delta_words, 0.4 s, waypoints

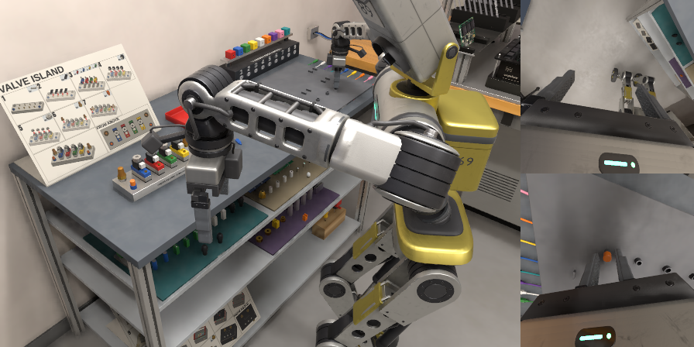R 301 772 1674, 0 100 0, -15 0 -99, 28. L -71 488 574, 0 100 0, 16 0 99, 110. Base. Camera 805, 0 59 81, 100 -1 0

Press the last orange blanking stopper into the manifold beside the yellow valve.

R right 0 close 19 L right 0 B500500500
